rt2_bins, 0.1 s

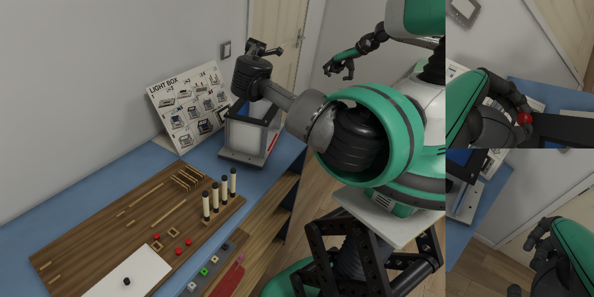R 442 -277 1140, 0 0 -100, 94 35 0, 30, tips 16 16 107, 16 78 108, 7 43 74, -10 40 66, -21 39 60. L 664 1 1089, 0 0 -100, -94 33 0, 8, tips 15 -36 124, 24 -59 125, 6 -59 124, -10 -43 56, -22 -42 51. Base. Camera -204 629 1554, 69 -39 -60, -50 -87 -1

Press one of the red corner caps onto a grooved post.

0 128 128 128 128 128 128 175 128 128 128 128 128 128 128 128 128 128 128 128 128 128 128 128 128 128 128 128 128 255 128 128 128 128 128 128 128 128 128 128 128 128 128 128 128 128 128 128
